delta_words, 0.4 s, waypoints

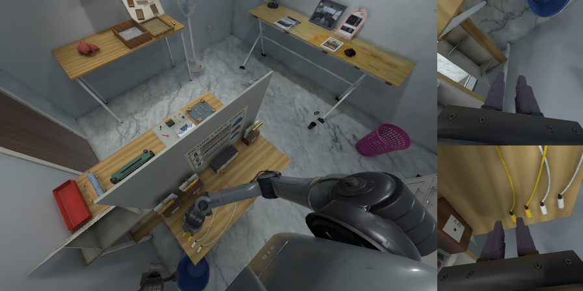R -154 888 -54, -27 94 -21, 63 0 -78, 22. L -303 874 -233, -34 94 3, -9 0 -100, 22. Base. Camera 980, 0 90 43, 100 0 0

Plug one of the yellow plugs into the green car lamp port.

R left 36 down 25 near 37 ccw 14 L left 18 down 1 near 24 ccw 3 B500500500
